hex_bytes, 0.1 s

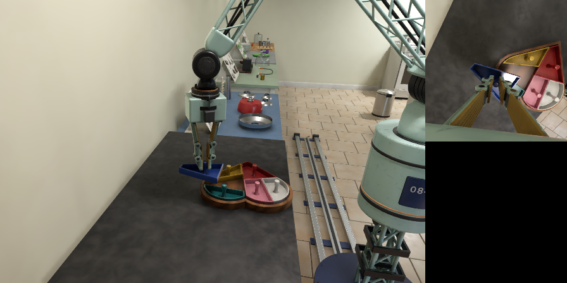R -22 498 918, -1 100 0, 97 1 26, 16. Base. Camera 646, 1 42 91, 100 -1 0

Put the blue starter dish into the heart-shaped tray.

8258C580F7F9801789FFF800800800
